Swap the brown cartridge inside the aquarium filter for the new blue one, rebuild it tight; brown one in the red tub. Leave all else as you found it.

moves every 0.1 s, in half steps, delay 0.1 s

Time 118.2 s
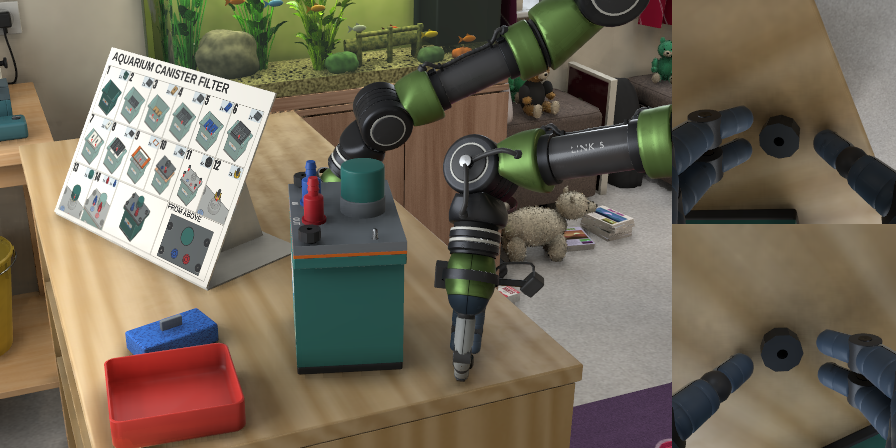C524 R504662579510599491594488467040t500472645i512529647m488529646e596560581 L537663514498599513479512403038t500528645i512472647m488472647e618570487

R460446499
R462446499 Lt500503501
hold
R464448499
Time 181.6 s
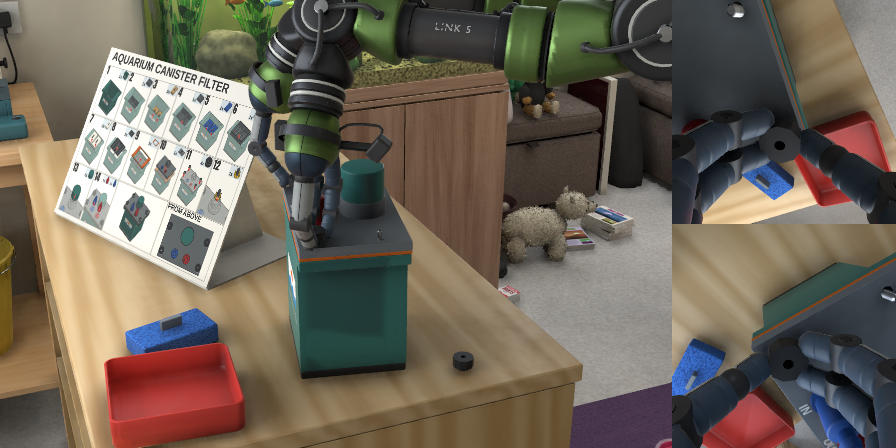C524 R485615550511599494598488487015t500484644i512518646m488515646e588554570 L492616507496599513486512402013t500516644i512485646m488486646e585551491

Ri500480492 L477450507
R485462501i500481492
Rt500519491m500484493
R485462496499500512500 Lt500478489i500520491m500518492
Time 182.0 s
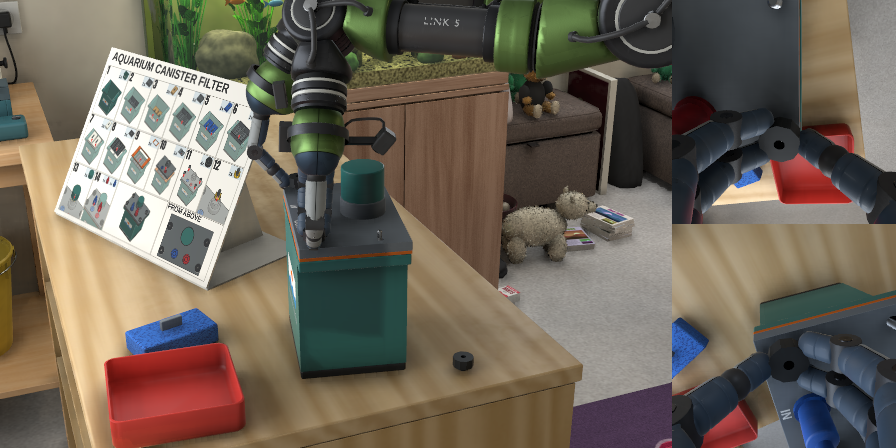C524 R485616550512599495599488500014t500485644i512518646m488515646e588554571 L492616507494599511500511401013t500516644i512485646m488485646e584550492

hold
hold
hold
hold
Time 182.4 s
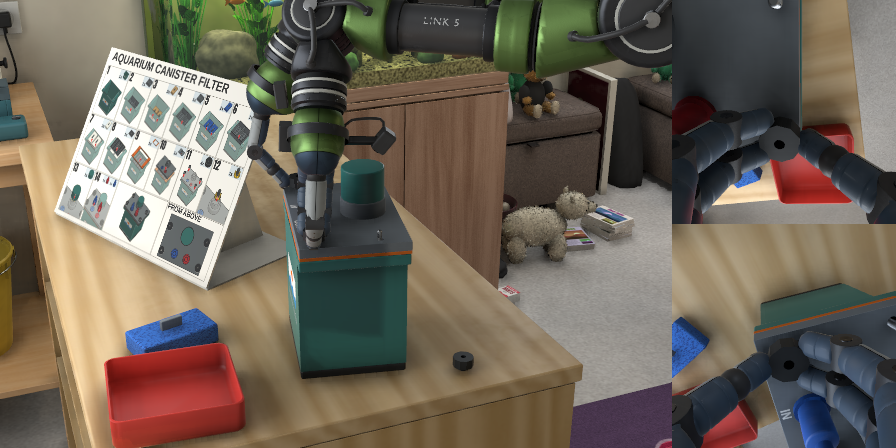C524 R485616550511599495599489500014t500485644i512518646m488515646e588554571 L492616507494599511499511401013t500516644i512485646m488486646e584550492

R484462499497502508500t500509496i500490496m500492497 L478452509505502515500t500488495i500511496m500510496
R485462501497506508500t500499500i500499500m500499500 L476452509504506513500t500500499i500501500m500501500
R485462501497520508500t500498500i500501500m500501500 L478456509504518513500t500501500i500499500m500498500
R485462501498538510500t500497500i500502500m500502500 L479458508502536513500t500502500i500497500m500497500
R487464500496570511500t500497500i500503500m500503500 L481466507501568511500t500502500i500496500m500496500
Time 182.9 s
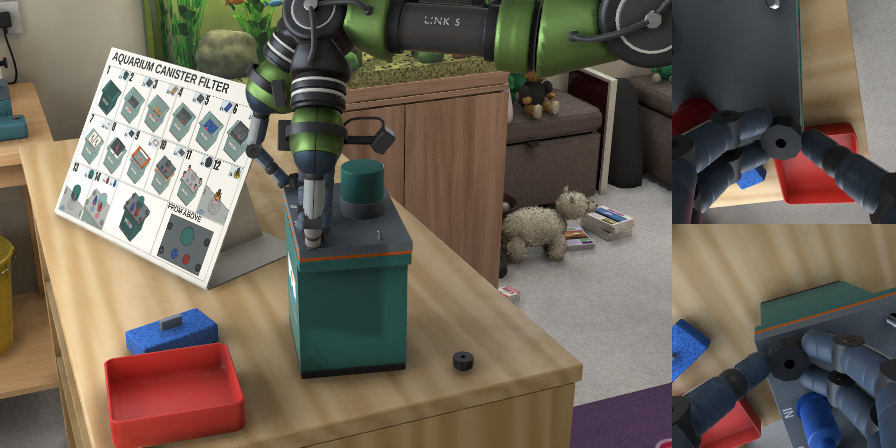C524 R485615551511599494599488492020t500482644i512520647m488518647e587553570 L491616507495599512492512401018t500519644i512483647m488484646e585550492

R488462499495600509500t500493500i500506499m500507499 L483472506500598509500t500506500i500492500m500492500
R486460498494622512500t500494501i500505500m500507500 L487478506499622507500t500508501i500492500m500492500
R481454498493632512500t500495501i500503500m500506500 L490482503499632507500t500509501i500495500m500494500
R475446494494634516500t500497501m500503500 L494486501496634506500t500503501
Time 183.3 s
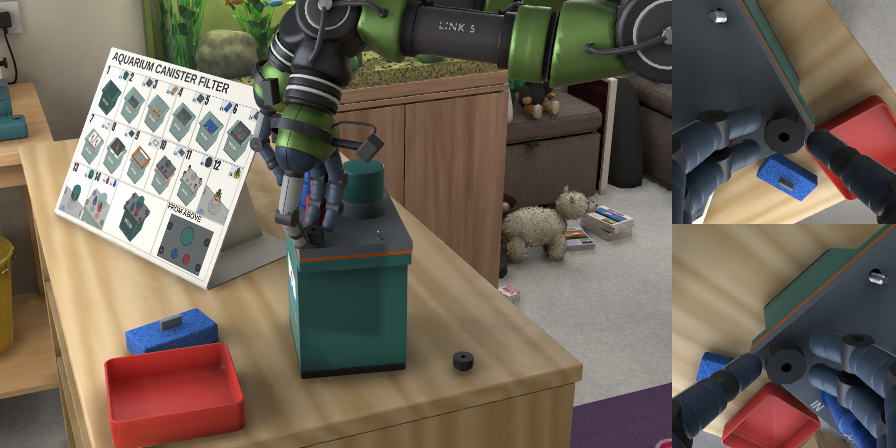C524 R486616551507599488578487438032t500476645i512525647m488524647e586552568 L491615508503599513438512422033t500526645i512475647m488476646e589555489

R468434493493632519500 L496488500496632506500
R464428491493618521500 L496488502496618506500
R459422489492602524500t500499500 L496488502498600505500
R454416487492588524500 L495488503500586504500
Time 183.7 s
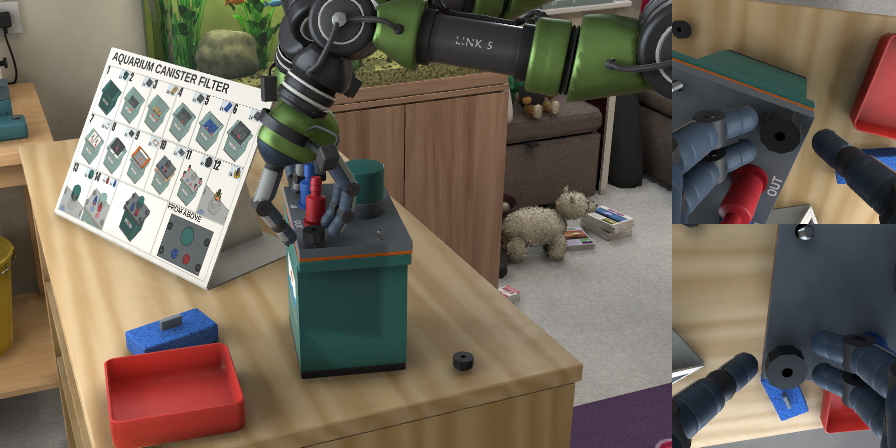C524 R487616551499599487529488405034t500475646i512525647m488525646e582548565 L490615508509599508405511472034t500527645i512475647m488475646e592557487

R452414488492568524500 L495486504500566504500
R450412489492542524500 L495486503501542506500
R449412487
L496484502
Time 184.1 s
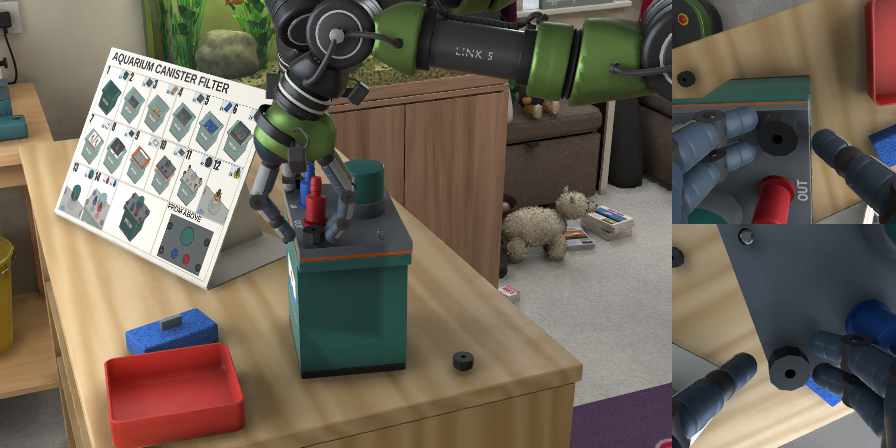C524 R487616551495599489493489401034t500474646i512525647m488525646e577542563 L490616508511599504401511507034t500526645i512475647m488475646e592558485

hold
hold
hold
hold
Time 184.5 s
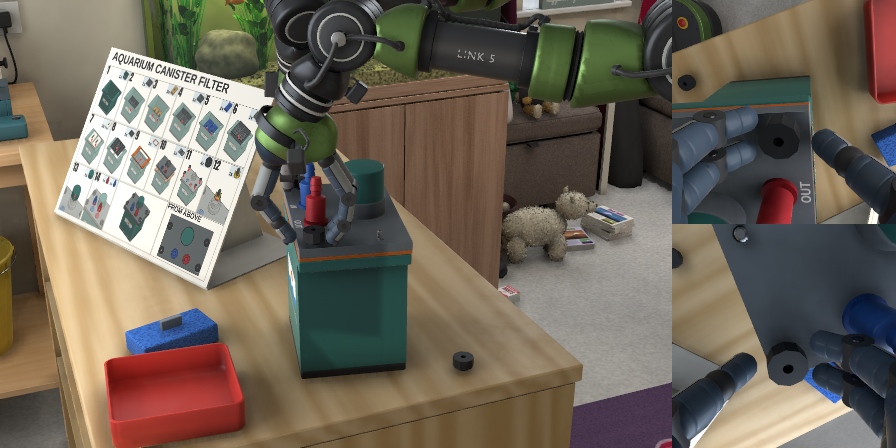C524 R486616551494599489492489401034t500474646i512525647m488525646e577541563 L491616508511599504401511507034t500526645i512475647m488475646e593558485

R451414486
L493480503
hold
R454416487
hold
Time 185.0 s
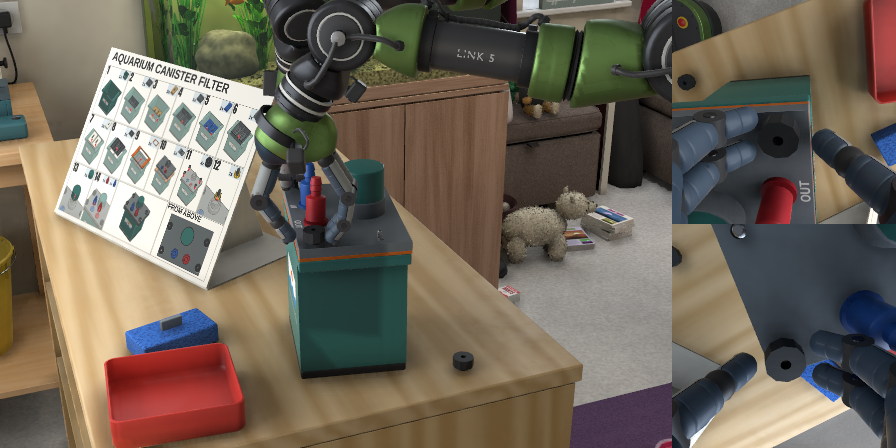C524 R486615551494599489492489401034t500474646i512525647m488525646e576541563 L491616508511599504401511507034t500526645i512475647m488475646e593558485

hold
Rt500505500i500495500m500492500 Lt500492500i500508500m500508500
R455418489492498526500m500490500 L494482501501498506500t500496499i500503499m500503499
R455418489494494525500t500505500i500495500m500494500 L494482501501494506500t500482494i500515496m500514496
R455420490494488525500t500505500i500495500m500495500 L494482501503488505500t500496500i500501500m500504500
R457424490496476524500t500505500i500495500m500497500 L492482502503476505500i500498501
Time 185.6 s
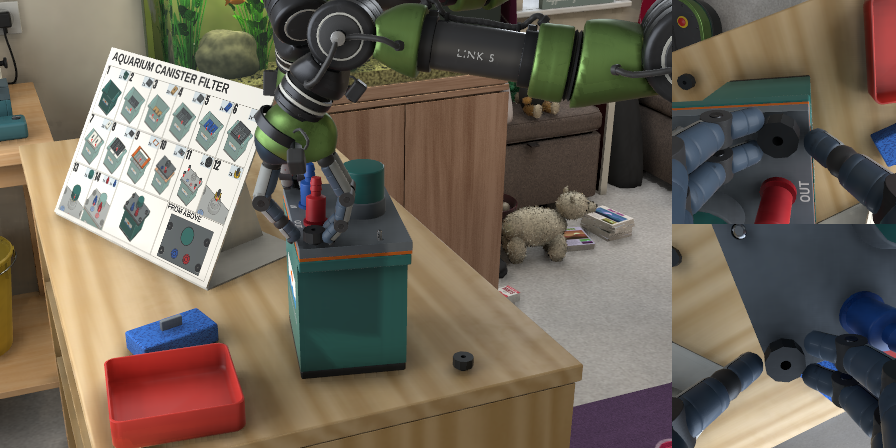C524 R486615551495599489494489401023t500479646i512520647m488518646e577541563 L491616508511599504401511505017t500516643i512481646m488483645e593558485

R460428490496460524500t500504499i500497499m500497499 L494480501503460505500t500494498i500507498m500504499
R464436491497430521500t500515493i500488495m500488495 L494482501503430505500t500477487i500521491m500518492
R470444492498402519500t500525487i500480491m500481491 L494478501503402505500t500464475i500533483m500530484
R472450493501380515500t500525487i500479491m500481492 L494474501503382505500t500466477i500531484
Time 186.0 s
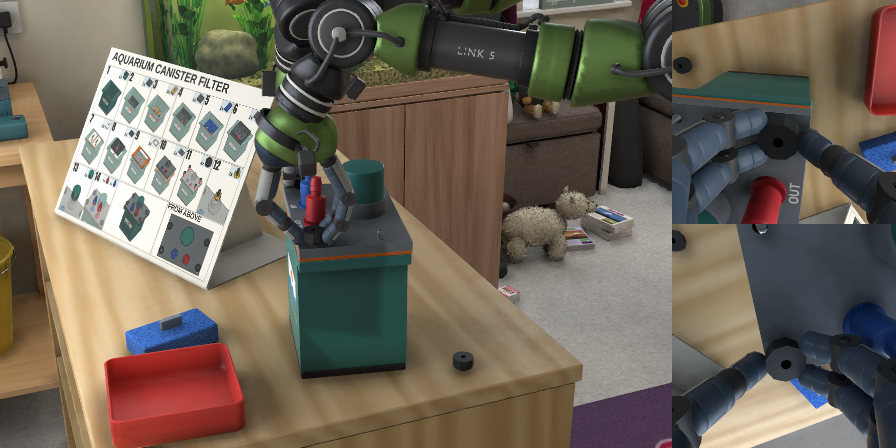C524 R486615551497599487519488403015t500483645i512517646m488514645e581546565 L491616507510599508403512481014t500514643i512482645m488484645e592558486

R477454493500372513500t500525487i500479491m500481492 L495470503503372507500t500466477i500532484m500530485
R481458493502368513500t500526486i500477490m500480491 L492466506504368509500
R483460493502368513500m500480491 L490460507505368511500m500529485
R483462493502368513500i500478490 L485454510506368513500
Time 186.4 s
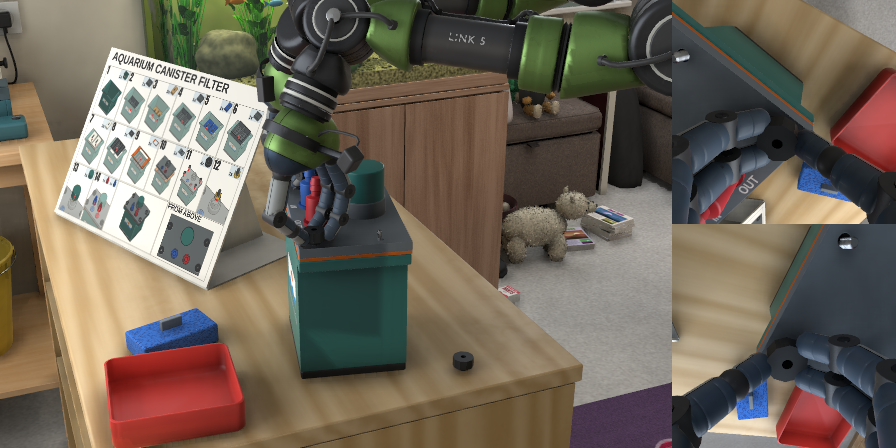C524 R485615551507599488577487438013t500484644i512516646m488513645e586552568 L491616507504599513437513423012t500514642i512483645m488486645e589554489

R483462493500376513500 L481448511505374515500
R484462494499410512500 L478448510505408515500
R482460495497448512500t500525487m500481491 L477446511503446516500
hold
